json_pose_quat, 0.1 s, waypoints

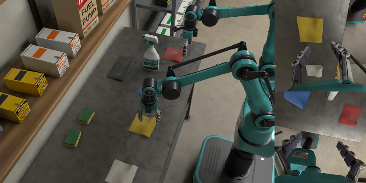R 502 -155 237, 0 0 -100, 0 -100 0, 116. L 568 332 133, -1 0 -100, -98 -20 1, 74. Camera 274 1207 1399, 25 -61 -75, -94 -35 -2
{"right": {"position": [0.502, -0.155, 0.237], "rotation": [0.000, 1.000, 0.000, -0.001], "gripper": 0.116}, "left": {"position": [0.568, 0.332, 0.133], "rotation": [0.002, 0.775, -0.632, -0.002], "gripper": 0.074}}

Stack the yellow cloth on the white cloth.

{"right": {"position": [0.503, -0.154, 0.237]}, "left": {"position": [0.579, 0.337, 0.113], "rotation": [0.000, 0.698, -0.717, 0.001]}}
